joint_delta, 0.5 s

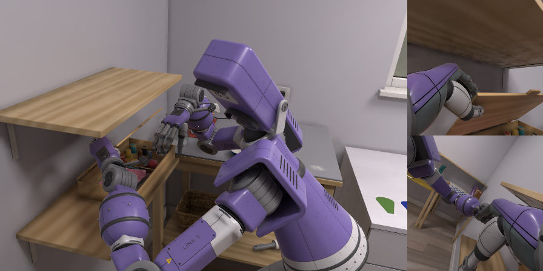R joints 84 34 -19 135 96 -83 4, 356 -22 217, 3 40 -91, 16 90 40, 96, tips 15 -12 123, 21 106 124, 4 106 126, -13 107 122. L joints 78 45 -46 119 34 -20 69, 554 -1 204, 30 -86 -42, -73 7 -68, 20, tips 15 -29 124, 21 -64 126, 4 -64 125, -13 -64 122. Torso joints 355. Base. Camera 56 864 676, 20 -90 -40, -97 -25 6

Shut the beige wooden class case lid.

R529499505493518491518500t500500501i500500500m500500500r500500500 L468486514559432452480497t501498499i500500500m500500500r500500500 B500500500
